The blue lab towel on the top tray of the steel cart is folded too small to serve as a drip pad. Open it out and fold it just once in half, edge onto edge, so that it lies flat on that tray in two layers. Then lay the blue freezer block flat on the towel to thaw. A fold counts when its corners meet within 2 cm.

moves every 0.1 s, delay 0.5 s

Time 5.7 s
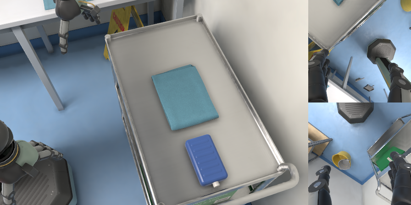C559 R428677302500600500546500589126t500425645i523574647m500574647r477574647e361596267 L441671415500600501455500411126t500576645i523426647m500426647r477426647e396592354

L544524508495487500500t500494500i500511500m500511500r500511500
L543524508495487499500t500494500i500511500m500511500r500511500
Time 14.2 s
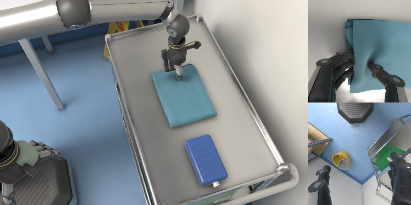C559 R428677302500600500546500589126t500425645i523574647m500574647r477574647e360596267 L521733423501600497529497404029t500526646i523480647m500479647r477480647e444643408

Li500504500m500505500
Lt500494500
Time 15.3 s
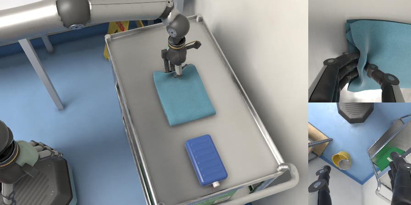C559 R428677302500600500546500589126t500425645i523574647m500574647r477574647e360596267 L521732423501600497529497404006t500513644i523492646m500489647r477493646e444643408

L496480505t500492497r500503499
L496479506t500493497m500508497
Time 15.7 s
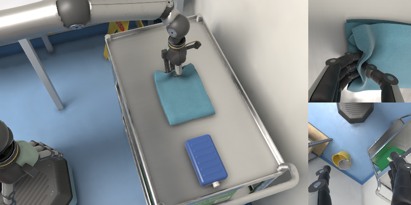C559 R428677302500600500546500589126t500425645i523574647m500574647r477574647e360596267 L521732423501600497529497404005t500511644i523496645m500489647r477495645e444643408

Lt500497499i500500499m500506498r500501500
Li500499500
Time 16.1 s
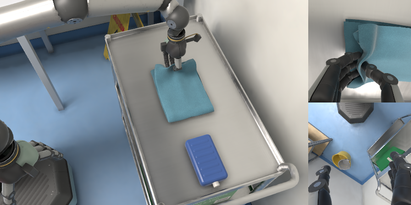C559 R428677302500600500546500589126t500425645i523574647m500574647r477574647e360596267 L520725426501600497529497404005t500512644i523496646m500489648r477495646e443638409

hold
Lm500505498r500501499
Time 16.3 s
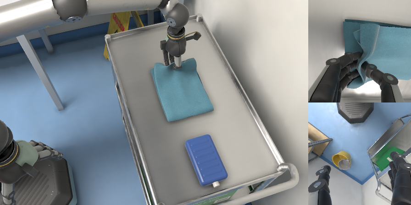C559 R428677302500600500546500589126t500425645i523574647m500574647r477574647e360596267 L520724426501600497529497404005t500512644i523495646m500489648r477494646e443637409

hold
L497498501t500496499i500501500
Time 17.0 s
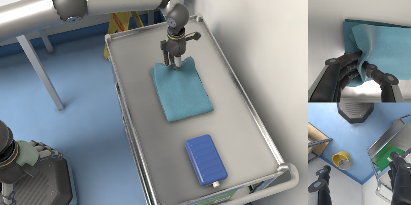C559 R428677302500600500546500589126t500425645i523574647m500574647r477574647e360596267 L520724426501600497529497404006t500513644i523494646m500489648r477494646e443637409

L484500543t500498499m500505498r500501500
L484500543t500499500i500500501
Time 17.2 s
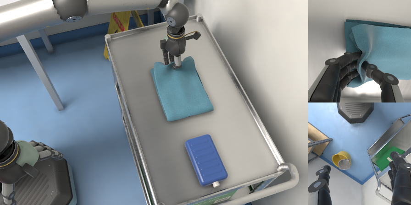C559 R428677302500600500546500589126t500425645i523574647m500574647r477574647e360596267 L519724428501600497529497404006t500512644i523494646m500489648r477493646e443637410

L484500543
L484500542t500499500r500501500
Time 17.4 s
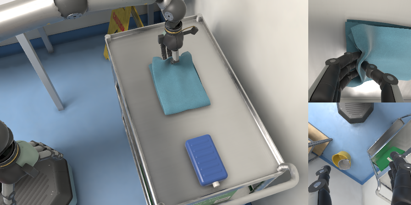C559 R428677302500600500546500589126t500425645i523574647m500574647r477574647e360596267 L517724435501600497529497404006t500512644i523494646m500489648r477493646e442637413

L484499540
L487499532
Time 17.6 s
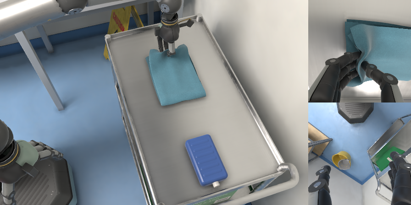C559 R428677302500600500546500589126t500425645i523574647m500574647r477574647e360596267 L514724445501600497530497405006t500512645i523494646m500489648r477493646e441638418

L490498523t500499500m500504499
L496491505
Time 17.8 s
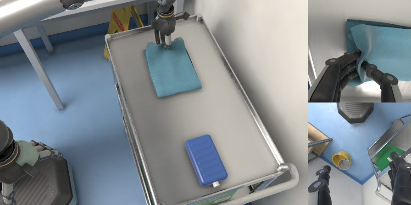C559 R428677302500600500546500589126t500425645i523574647m500574647r477574647e360596267 L511725455501600497529497404006t500512645i523494646m500489648r477493647e439639425

L502481487
L506471474501500499500
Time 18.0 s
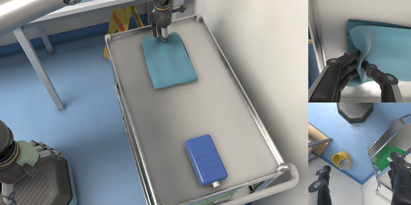C559 R428677302500600500546500589126t500425645i523574647m500574647r477574647e360596267 L508725464501600497529496405006t500513645i523494647m500489648r477493647e437641432

L507465469
L508461466500500498500
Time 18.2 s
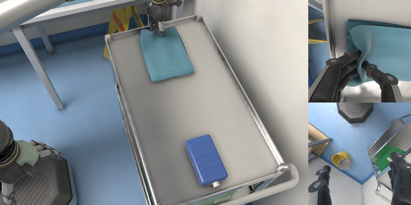C559 R428677302500600500546500589126t500425645i523574647m500574647r477574647e360596267 L505725472501600496530496405006t500513645i523494647m500489648r477493647e435643437

L507462466499500498500
L508463464499500497500
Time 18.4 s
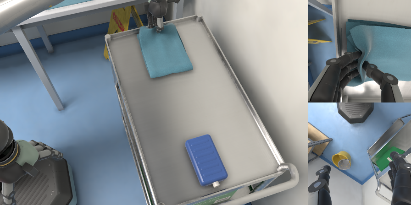C559 R428677302500600500546500589126t500425645i523574647m500574647r477574647e360596267 L505724475501600496530496405006t500513645i523494647m500489648r477493647e434644439

L509466462499500497500
L511470459499500496500
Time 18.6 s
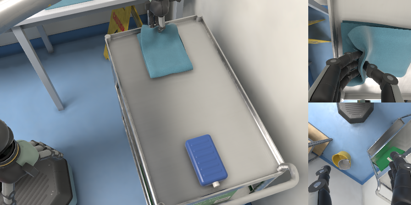C559 R428677302500600500546500589126t500425645i523574647m500574647r477574647e360596267 L506718470502600497530497405006t500513645i523494647m500489648r477493647e435639435

L511475456499500496500
L512481454499500496500
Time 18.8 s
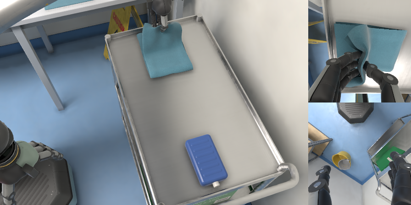C559 R428677302499600500546500589126t500425645i523574647m500574647r477574647e360596267 L509710462503600497530496405006t500514645i523494647m500489648r477493647e435632430

L513485452499501497500
L512492452499501497500
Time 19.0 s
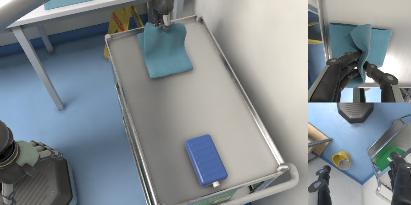C559 R428677302500600500546501589126t500425645i523574647m500574647r477574647e360596267 L511702455505600497530495405006t500514645i523494647m500489648r477493647e435626425

L513498452499500497500e503498477
L513504452499500498500
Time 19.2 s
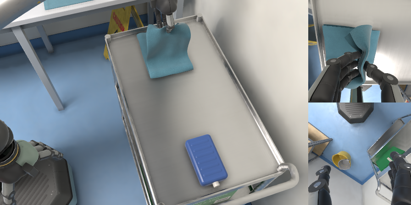C559 R428677302500600500546501589126t500425645i523574647m500574647r477574647e360596267 L513695446508600496530494405006t500514645i523494647m500490648r477493647e435622419

L513509452499500498500
L512516455500500498500
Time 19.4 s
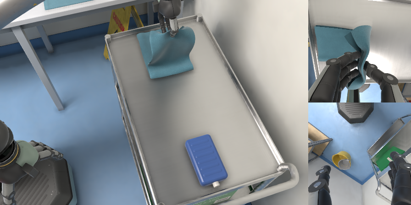C559 R428677302500600500546500589126t500425645i523574647m500574647r477574647e360596267 L516691436511599496529492405006t500514645i523494647m500490648r477493647e435618413

L511521457500500498500
L510526460500500498500
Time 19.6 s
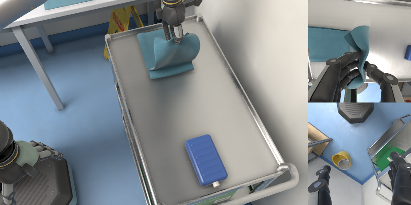C559 R428677302500600500546500589126t500425645i523574647m500574647r477574647e360596267 L520689425513599495528491405006t500514645i523494647m500490648r477493647e435617407

L509530463501500498500
L507533468501500498500e510530479
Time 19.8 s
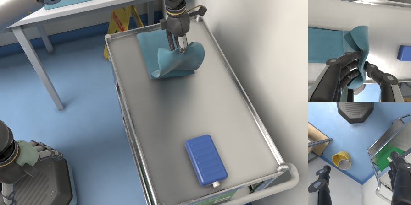C559 R428677302500600500546500589126t500425645i523574647m500574647r477574647e360596267 L523690415515599494528490405006t500514645i523494647m500490648r477493647e436617402

L505535473500500498500e510534483
L503533480e509533490
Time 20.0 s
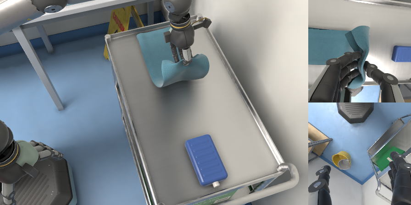C559 R428677302500600500546500589126t500425645i523574647m500574647r477574647e360596267 L526694405516599494528490405006t500514645i523494647m500490648r477493647e437619396

L502529487e507528495
L500525491
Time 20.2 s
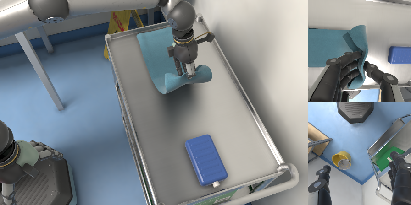C559 R428677302500600500546500589126t500425645i523574647m500574647r477574647e360596267 L529700396517598494528490405007t500514645i523494647m500490648r477493647e439623391

L499523494
L499521494
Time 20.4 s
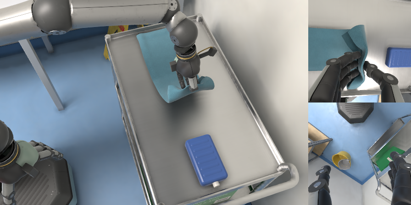C559 R428677302500600500546500589126t500425645i523574647m500574647r477574647e360595267 L531707388518598495528490405007t500514645i523494647m500490648r477493647e440628386

L499518495
L499509497500500499500
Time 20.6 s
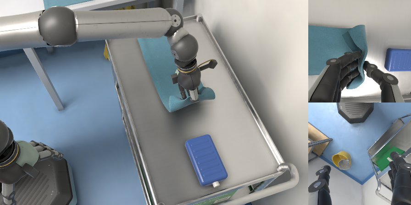C559 R428677302500600500546500589126t500425645i523574647m500574647r477574647e360596267 L533715384519598495528490405007t500514646i523494647m500490648r477493647e442635383

hold
hold
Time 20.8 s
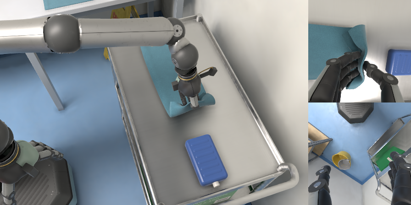C559 R428677302500600500546500589126t500425645i523574647m500574647r477574647e360595267 L533721381519598495528490405007t500514646i523494647m500490648r477493647e443639382

L497499499
hold
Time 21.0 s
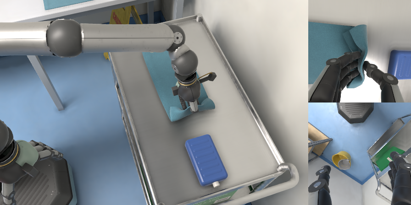C559 R428677302500600500546500589126t500425645i523574647m500574647r477574647e360595267 L534726380519598495528490405007t500514645i523494647m500490648r477493647e444643382

hold
L499499498
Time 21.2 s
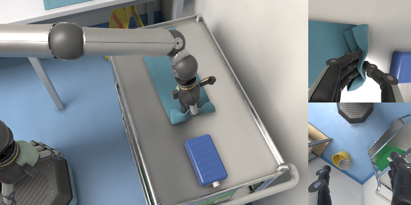C559 R428677302500600500546500589126t500425645i523574647m500574647r477574647e360595267 L534729379520598495528490405007t500514645i523494647m500490648r477493647e444644381

L499498497t500506502i500492502m500496501r500493502
L498499497t500528504i500467505m500474504r500473505
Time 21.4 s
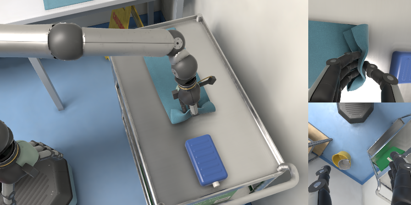C559 R428677302500600500546500589126t500425645i523574647m500574647r477574647e360595267 L534729380520598495528490405006t500514645i523494647m500490648r477493647e444644381

L498499497t500547502i500448502m500455502r500447501
L499498493497500499500t500545499i500447497m500451498r500453500
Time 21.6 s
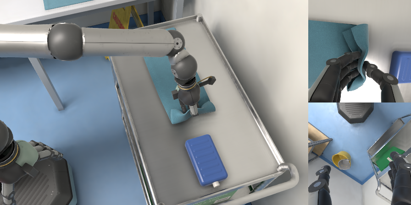C559 R428677302500600500546500589126t500425645i523574647m500574647r477574647e360595267 L534729379520598495528490405006t500514645i523494647m500490648r477493647e444644381

L500495490494501498500t500535496m500465496r500467497
L501494488493501498500t500523495i500481495m500479495r500480495e502505507
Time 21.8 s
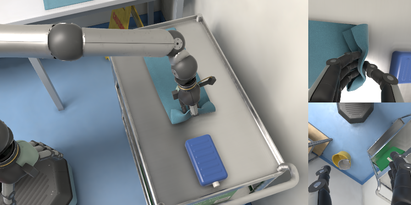C559 R428677302500600500546500589126t500425645i523574647m500574647r477574647e360595267 L534729379520598495528490405007t500514646i523494647m500490648r477493647e444644381

L501495488493501498500r500489497e503510507
L500496488493502498500e503511507
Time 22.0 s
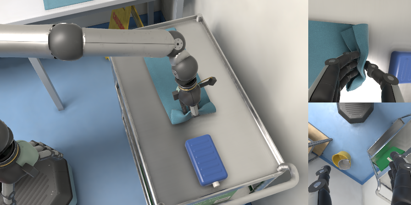C559 R428677302500600500546500589126t500425645i523574647m500574647r477574647e360595267 L534729378520598495528489405018t500520647i523486649m500484649r477486649e444645381

L500496487493502498500i500499500e502507506
L501496486494501498500e502508505
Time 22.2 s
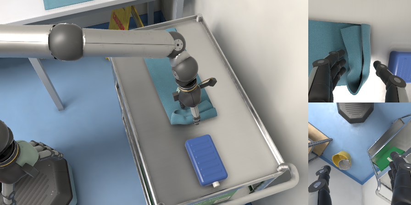C559 R428677302500600500546500589126t500425645i523574647m500574647r477574647e360595267 L535729377520598493528488405078t500548650i523451651m500453652r477452651e444645381

L502495484494501498500t500500499
L502497483494501498500t500499500
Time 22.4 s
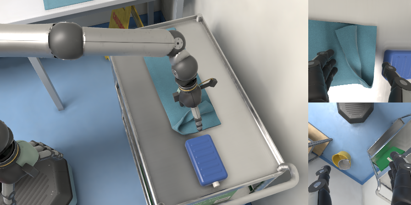C559 R428677302500600500546500589126t500425645i523574647m500574647r477574647e360596267 L535728374522597488527482405109t500564647i523435647m500437648r477439649e444645382

L502497484494501498500e503513508
L502496484494501498500e503514509
